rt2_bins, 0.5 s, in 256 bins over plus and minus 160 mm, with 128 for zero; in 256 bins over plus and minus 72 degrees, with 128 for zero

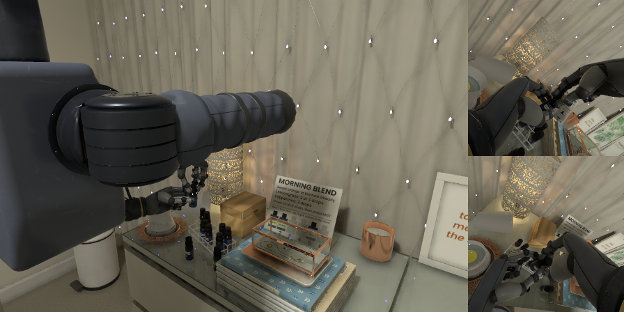R 447 43 204, 1 0 -100, 97 -24 1, 11, tips 8 32 123, 24 54 124, 8 63 126, -10 43 56, -22 42 51. L 443 45 172, 43 -90 -2, -90 -43 -1, 18, tips 16 -31 124, 24 -64 125, 7 -64 126, -10 -43 56, -22 -42 50. Base. Camera -145 -527 545, 78 55 -28, 57 -82 -1

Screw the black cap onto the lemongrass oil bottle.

0 128 128 128 128 128 128 209 116 106 135 130 138 131 130 143 134 128 128 128 128 128 128 128 128 128 128 128 128 246 128 128 128 128 128 128 128 128 128 128 128 128 128 128 128 128 128 128
